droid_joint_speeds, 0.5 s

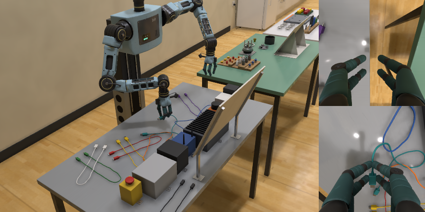R joints 0 30 -35 112 24 -93 67, 333 -168 77, 0 -1 -100, 90 -44 0, 0, tips 19 -5 131, 19 5 131, -19 15 130, -19 -12 130. L joints -31 99 -17 115 74 -44 -56, 298 419 121, 0 0 -100, 0 100 0, 24, tips 19 20 131, 19 -20 131, -19 -21 131, -19 21 131. Torso joints 863. Base. Camera 1326 -1433 1051, -55 68 -49, 79 61 -6

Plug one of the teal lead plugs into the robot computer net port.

[0.48, 0.21, -0.38, -0.23, 0.35, 0.20, -1.73, 1.00, 0.000, 0.000, 0.000, 0.000, 0.000, 0.000, 0.000, 0.000, 0.000, 0.000, 0.000, 0.000, 0.00, 0.00, 0.00, 0.00, 0.00, 0.00, 0.00, 0.78, 0.000, 0.000, 0.000, 0.000, 0.000, 0.000, 0.000, 0.000, 0.000, 0.000, 0.000, 0.000, 0.000, 0.000, 0.000, 0.000]
